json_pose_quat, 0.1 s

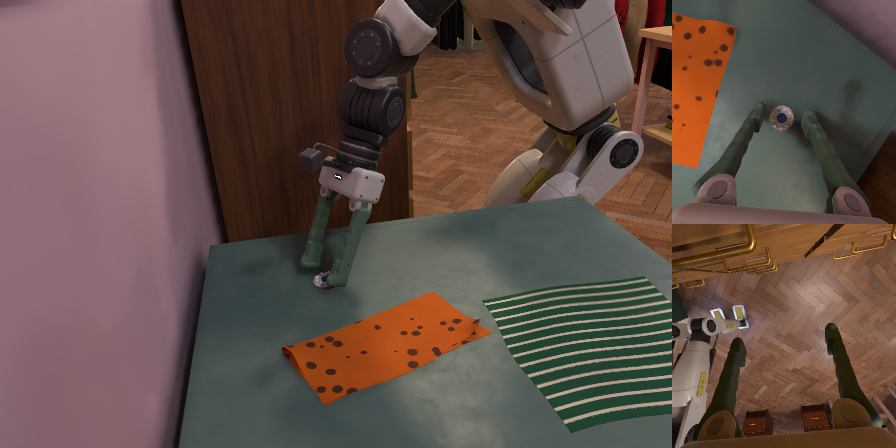R 181 -528 886, -2 0 -100, 0 -100 0, 124. L 588 575 906, 39 22 -89, 46 -89 -2, 58. Camera 629 1288 1337, -8 -89 -45, -99 13 -8
{"right": {"position": [0.181, -0.528, 0.886], "rotation": [0.001, 1.000, 0.000, -0.012], "gripper": 0.124}, "left": {"position": [0.588, 0.575, 0.906], "rotation": [0.063, -0.946, -0.226, -0.222], "gripper": 0.058}}

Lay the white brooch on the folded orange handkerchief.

{"right": {"position": [0.182, -0.528, 0.885]}, "left": {"position": [0.591, 0.578, 0.905], "rotation": [0.042, -0.968, -0.198, -0.151]}}
